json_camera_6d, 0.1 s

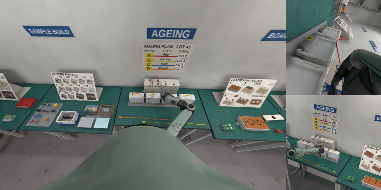R 233 -4 932, -5 -55 83, -100 -4 -9, 0, tips 23 41 129, 25 67 132, 8 53 81, -13 50 72. Base. Camera 1676, 0 -58 -81
{"arm": {"position": [0.233, -0.004, 0.932], "rotation": [-0.080, 0.833, 0.547, -0.995, -0.038, -0.087], "gripper": 0.000, "thumb": [0.023, 0.041, 0.129], "index": [0.025, 0.067, 0.132], "middle": [0.008, 0.053, 0.081], "ring": [-0.013, 0.050, 0.072]}, "base": [0.000, 0.000, 0.000]}

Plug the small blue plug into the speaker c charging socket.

{"arm": {"position": [0.233, -0.003, 0.934], "rotation": [-0.080, 0.833, 0.547, -0.995, -0.038, -0.087], "gripper": 0.000, "thumb": [0.024, 0.044, 0.128], "index": [0.025, 0.064, 0.130], "middle": [0.008, 0.053, 0.081], "ring": [-0.013, 0.049, 0.072]}, "base": [0.000, 0.000, 0.000]}
